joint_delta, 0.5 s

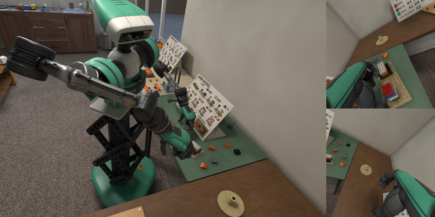R joints 16 130 -14 115 135 -40 -14, 422 -361 391, 0 0 -100, 94 35 0, 50, tips 15 14 124, 24 79 125, 7 79 125, -10 41 66, -21 39 59. L joints 9 51 -37 128 32 -55 26, 379 100 102, 3 -14 -99, -86 50 -10, 29, tips 16 -17 107, 16 -77 108, 6 -43 74, -9 -40 66, -21 -39 59. Torso joints 339. Base. Camera 487 -772 884, -23 76 -60, 92 37 11

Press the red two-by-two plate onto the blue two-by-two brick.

R500500500500500500500499t500499500i500500500m500500500r500500499l501500500 L495500502505491502506495t541471499i502465505m498480535r499494524l500500511 B500500500
